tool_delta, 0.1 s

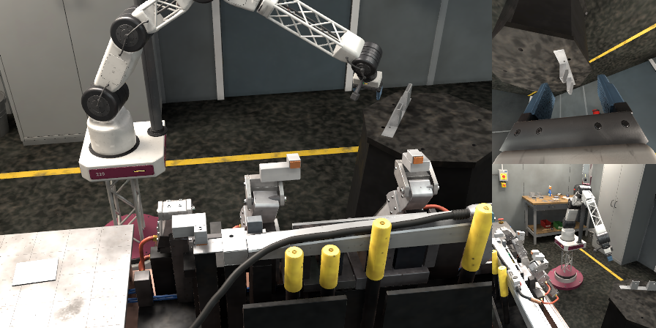R 440 1033 1934, 18 91 38, -91 1 42, 73. Camera 2010, -1 57 82, 100 2 0

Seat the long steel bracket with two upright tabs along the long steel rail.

R473480544501494501503
